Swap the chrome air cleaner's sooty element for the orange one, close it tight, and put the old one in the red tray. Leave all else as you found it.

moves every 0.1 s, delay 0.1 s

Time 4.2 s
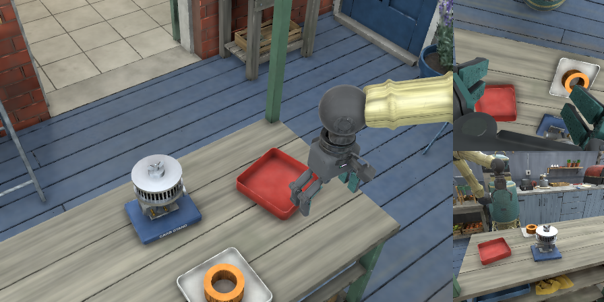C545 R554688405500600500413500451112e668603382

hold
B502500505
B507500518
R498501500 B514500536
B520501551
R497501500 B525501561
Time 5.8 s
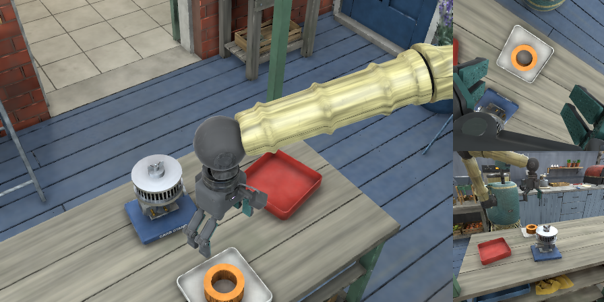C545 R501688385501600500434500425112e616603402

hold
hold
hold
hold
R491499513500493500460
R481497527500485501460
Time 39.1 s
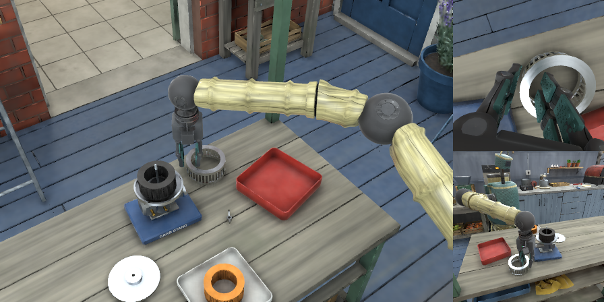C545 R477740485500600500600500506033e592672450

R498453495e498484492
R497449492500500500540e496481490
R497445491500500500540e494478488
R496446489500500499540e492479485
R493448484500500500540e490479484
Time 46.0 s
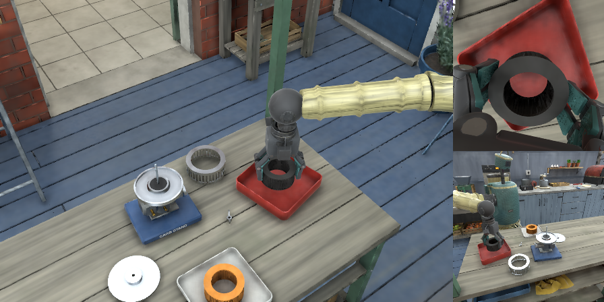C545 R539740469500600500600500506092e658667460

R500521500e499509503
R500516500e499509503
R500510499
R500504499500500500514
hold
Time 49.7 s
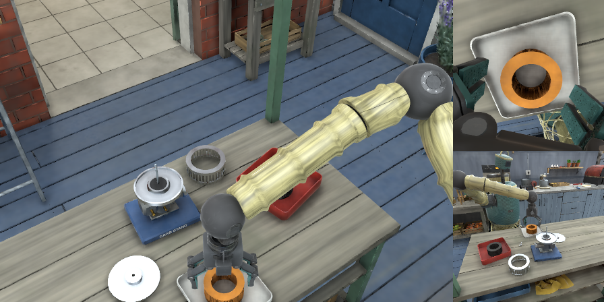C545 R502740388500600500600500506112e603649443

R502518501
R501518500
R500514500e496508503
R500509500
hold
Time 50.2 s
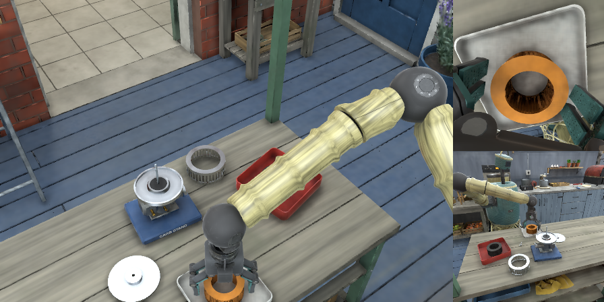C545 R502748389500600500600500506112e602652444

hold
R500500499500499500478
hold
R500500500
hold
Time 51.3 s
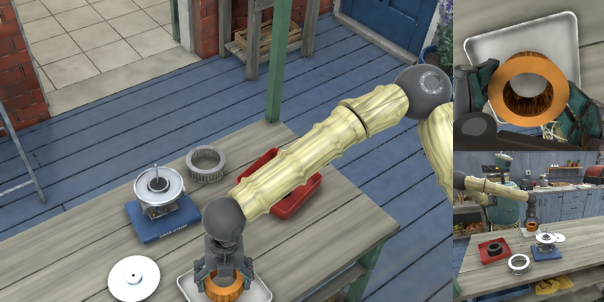C545 R502738390500600500600500507091e604648443

R488455517e506490496
R484458521e502492496
R480461525e499493495
R479464527e496495495
R479463528e494496495
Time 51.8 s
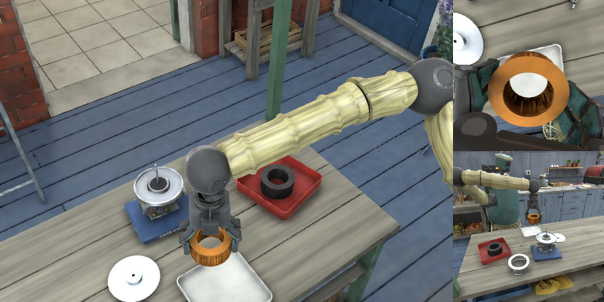C545 R494717400500600499600500507091e606644441

R479464528e492495493
R478466529e489496492
R477468530e486498492
R475474534e483501493
R472482536e478504492
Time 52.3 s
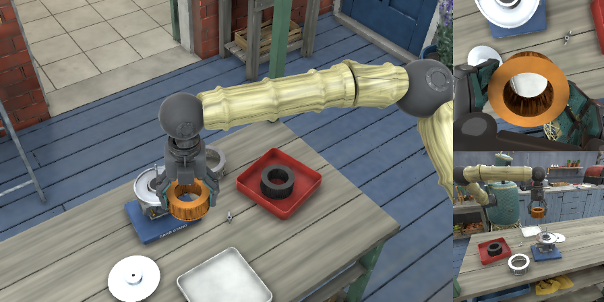C545 R480697419500600499600500507091e599643437

R470491539e475509493
R470497539e473512493
R470499540e470514491
R471502538e469515490
R478509529e476514493
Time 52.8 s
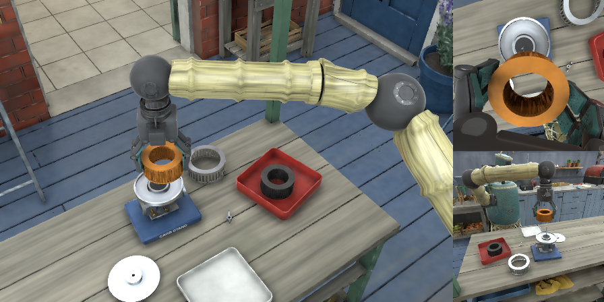C545 R466694438500600499600500507091e586648434

R487513518e486511498
R494510508
hold
hold
hold
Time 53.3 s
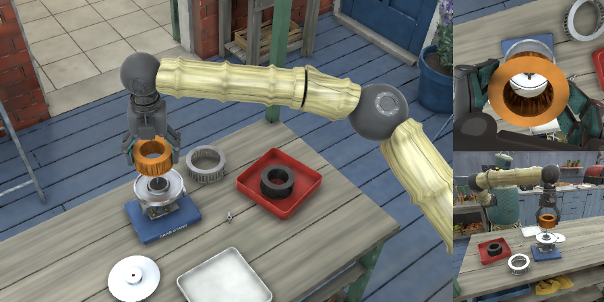C545 R460698445500600499600500507091e579653432

R501509500
R501519501
R501527501
R500531500
R500532500e502513509
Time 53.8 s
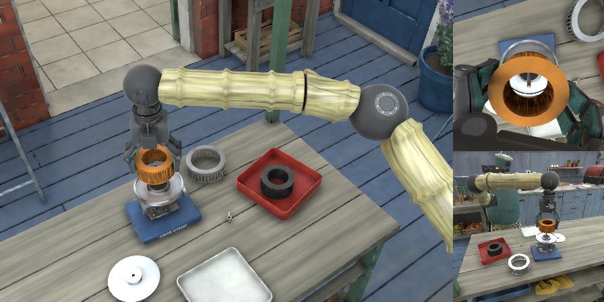C545 R461709445500600500600500507091e580656435

R500529500e501513509
R500522500e501510506
R500515499e501507504
R500508499
R501504500
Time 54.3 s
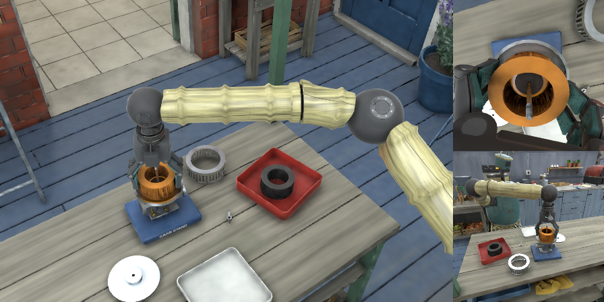C545 R461720445500600500600500507091e581661438

hold
R500501500
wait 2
R500501500500501500515
hold
R500500500500500500500
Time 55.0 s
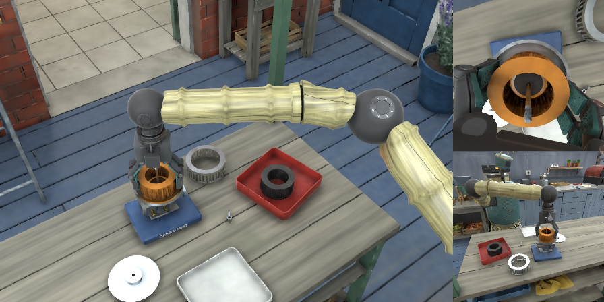C545 R461721445500600500600500506104e581661438

hold
hold
hold
R500485499
R500470499
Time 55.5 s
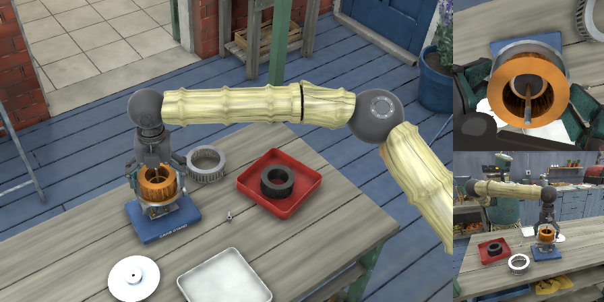C545 R461719446500600499600500506106e581660437

R501457501
R503455506e499487492
R508461519
R514472532500500500460
R517485542500500500460
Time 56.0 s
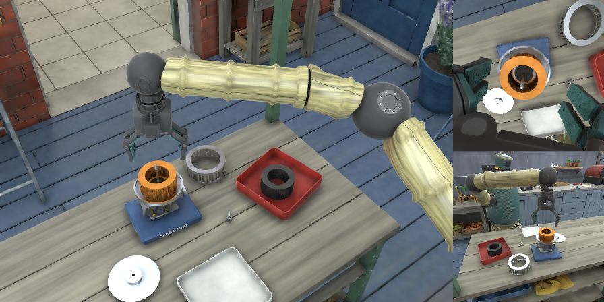C545 R463699451500600500600500506106e581654434

R518495546500500500460e509506510
R519504547e510510512
R519510545e510511513
R516522537e509514514
R512534529e509516515
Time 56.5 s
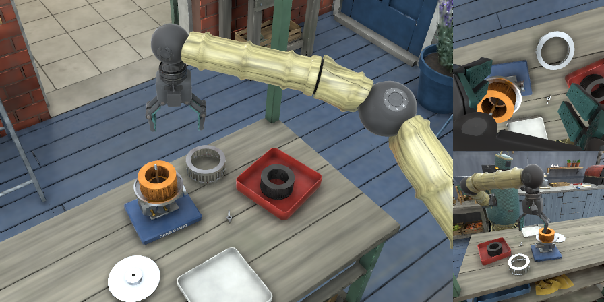C545 R474701477499600499600501506090e588659441

R507544519501500499460e509518513
R504548512501500500473e508519513
R503549507e507520513
R504548507e506519512
R502540505e504516509
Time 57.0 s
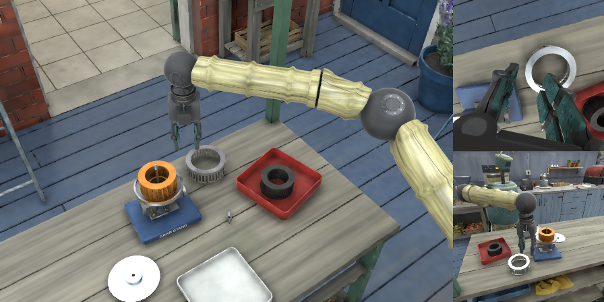C545 R477727484500600500600500506040e592669448

R501531502e502512506
R500515501e501507503
R501504500
hold
R500499499
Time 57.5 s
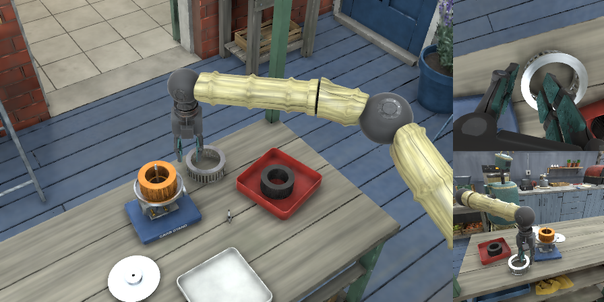C545 R477736485500600500600500506040e592673450

R499501499500500500494
R499508500
R500514500
R500512500
R500505500
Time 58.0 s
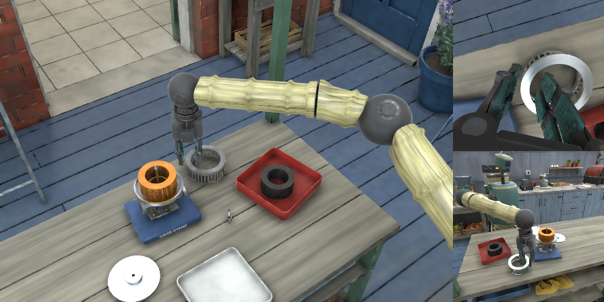C545 R477740485500600500600500506034e592675450

R500501499
R500501499500500500466
hold
hold
hold
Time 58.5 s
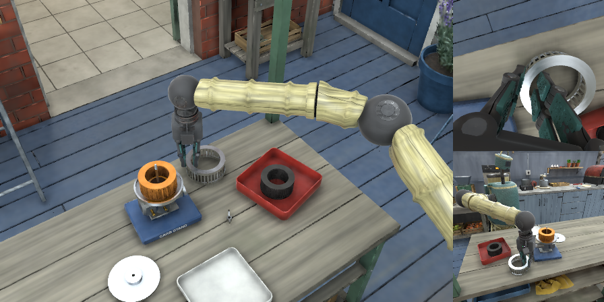C545 R477741485500600500600500506021e592675450

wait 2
R500486500
R500470499
R500456499e498485494
R500451499e497484492
R500450500e495482490
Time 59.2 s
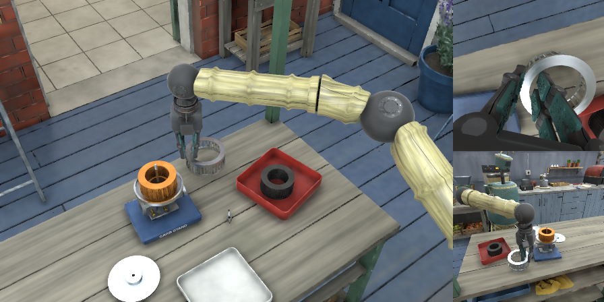C545 R477727485499600500600501506021e592669448

R500448499e493481488
R500448498e491481487
R499449498e490482486
R497451496e487483484
R493454490e483484481
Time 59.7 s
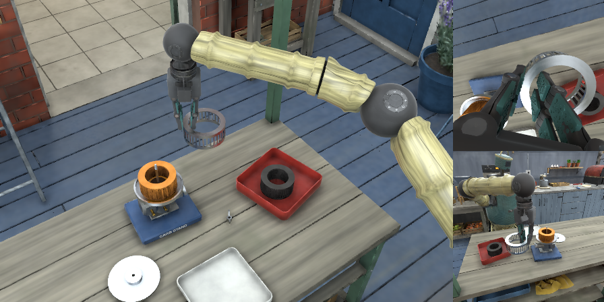C545 R477699485499600500600501506021e587659441

R485465477e481487480
R477478466e479490480
R472490460e479494482
R471497458e479497483
R472500458e479498483
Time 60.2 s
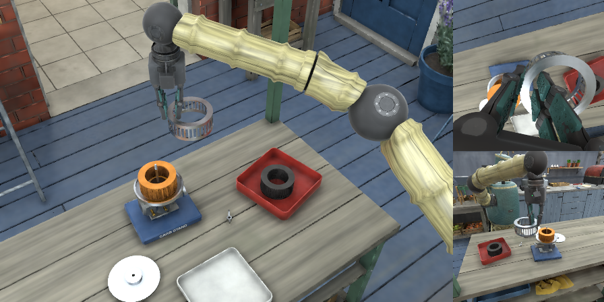C545 R466686469500600500600500506021e576654430

R472500457e478499482
R471499457
R472500460
R480506470
R489512482
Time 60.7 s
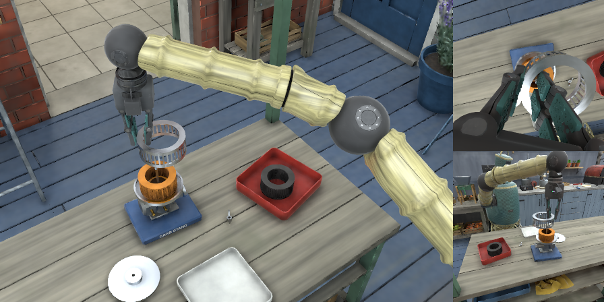C545 R451686447500600500600500506021e565654420

R496509493
R499503499
hold
hold
hold
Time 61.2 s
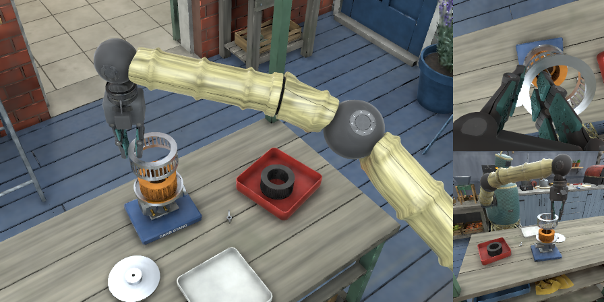C545 R449689445500600500600500506021e565654420

hold
R500508500
R501517501
R501526502e505510512
R500530501e505512513
R500531499e504511512
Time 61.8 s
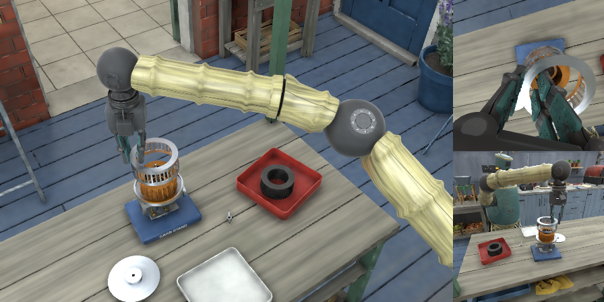C545 R449698445500600500600500506021e567658425

R500529499
R500522500
R500515500
R500508499
R500504500
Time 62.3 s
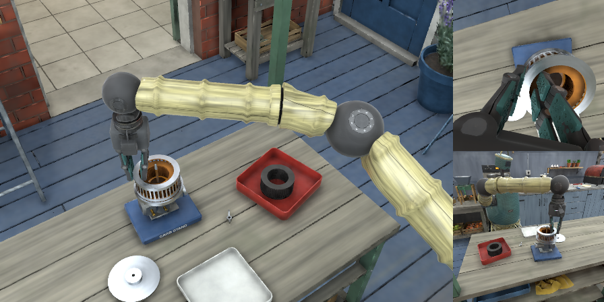C545 R449711445500600500600500506021e568661428

R501501500
hold
hold
R500501500
R500502500500500500512
hold
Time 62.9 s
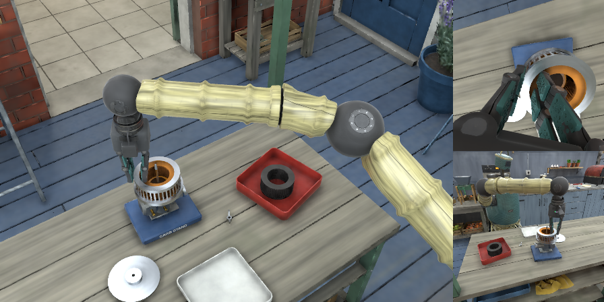C545 R449711445500600500600500506021e568661428

hold
hold
hold
hold
R500487500
R500473498
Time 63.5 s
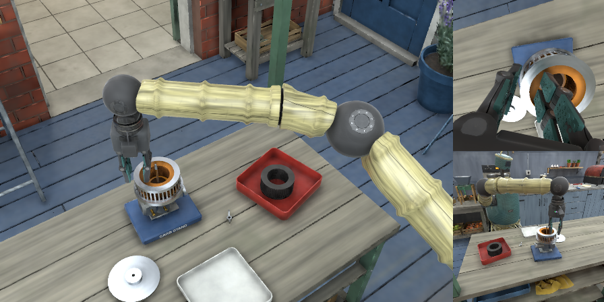C545 R449711445499600500600501506033e568661428

R500464487500500500500
R500466474500500500537e499485489
R499479461e501487493
R499494453
R499502449
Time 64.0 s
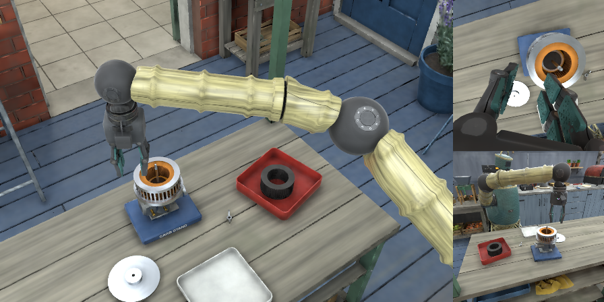C545 R449696432499600500600501506066e568653423

R499506449
R499516454
R499529460e496505501
R499541470e496512505
R499546478e495514506
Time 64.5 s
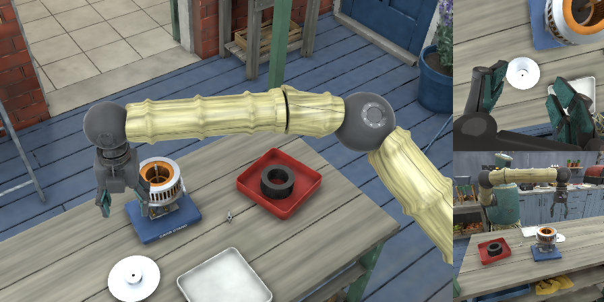C545 R448706408500600500600500506070e568652421

R499547481e495515506
R500548481e493516505
R500549485e493517505
R500548488e492518505
R500542492e493516504
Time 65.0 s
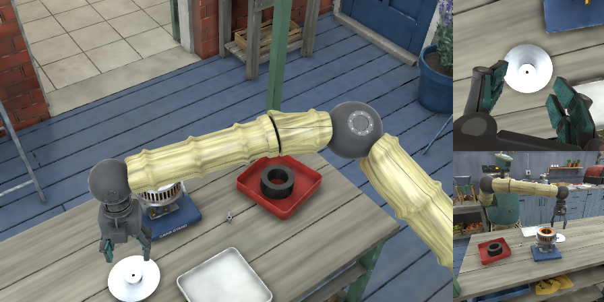C545 R448730399500600500600500506070e565658423

R499531497e495513503
R500516499
hold
hold
R500500500
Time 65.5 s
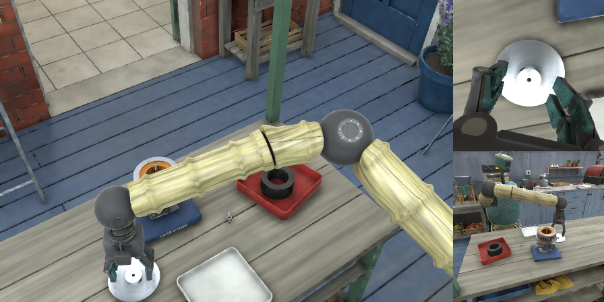C545 R448744397500600500600500506070e563664425

hold
hold
hold
hold
hold
R500505500500500500484
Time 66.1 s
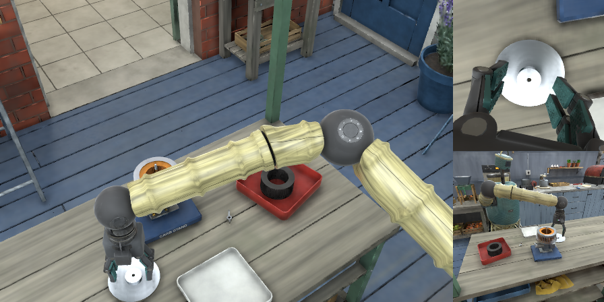C545 R448744397500600500600500506070e563664425

R500510501
R500513500
R500512500
R500508500
R500505500
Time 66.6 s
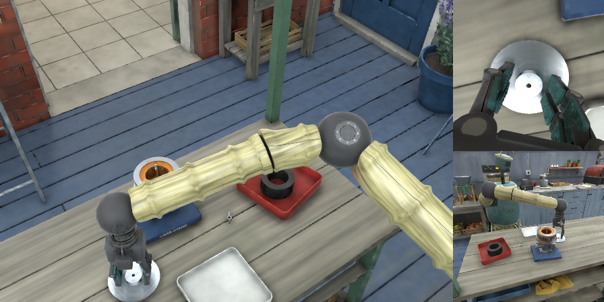C545 R448749397500600500600500506054e562666425

hold
hold
R500499500500500500460
R500499500500500500460
R500500500500500500460
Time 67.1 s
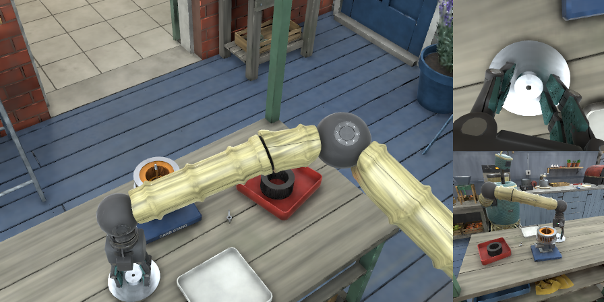C545 R448750397500600500600500506042e562666425

R500501499500500500463
hold
hold
R500486500e502496500
R500470500e504489498
R501456503e506482496
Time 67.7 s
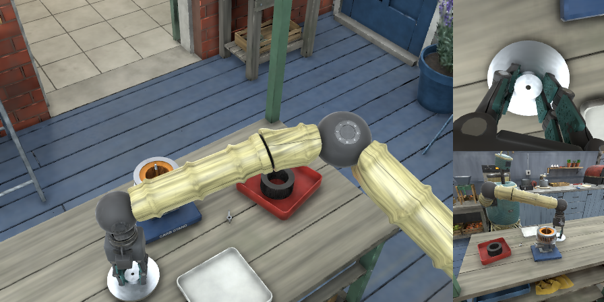C545 R448746397500600500600500506037e562666425

R502451505e508480496
R503449510e509481497
R504450514e509482497
R504450517e509483497
R505452519e509484498
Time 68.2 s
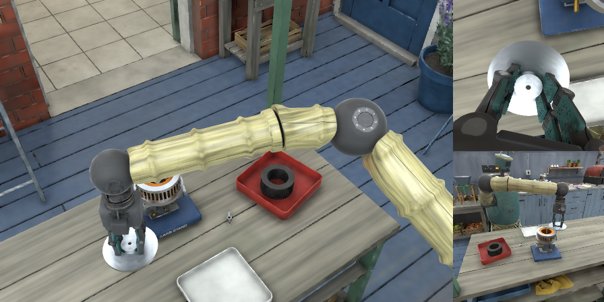C545 R450717403500600500600500506037e568654423

R506453521e509485498
R506456524e508488498
R508465532e509492502
R510475540e510496507
R512486547e511501511
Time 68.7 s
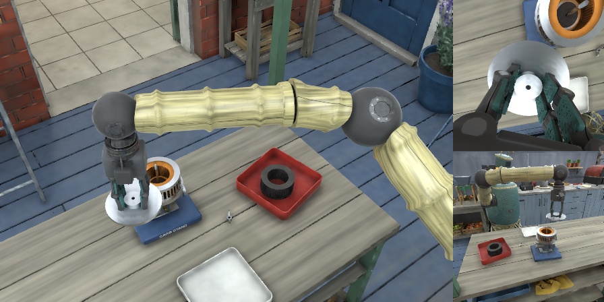C545 R453697417500600500600500506037e572649423

R513495549e511504513
R513500549e510507514
R512501547e509508513
R508509534e506509511
R505516520
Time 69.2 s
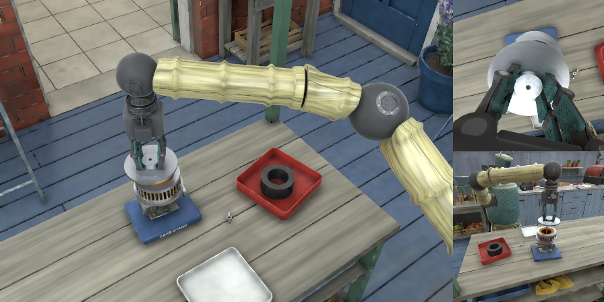C545 R460696444500600499600501506037e579653432

R502512507
hold
hold
R500499499
hold
